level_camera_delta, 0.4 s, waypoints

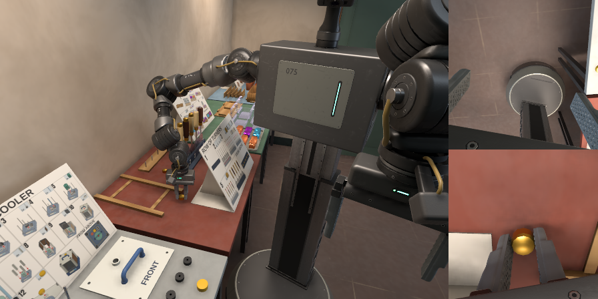R -157 713 907, 0 100 -1, -100 0 2, 24. L 215 282 260, 0 100 0, -83 0 56, 110. Camera 747, 2 47 88, 100 -3 0

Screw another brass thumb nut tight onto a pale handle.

R453424567503434494476 L501500500
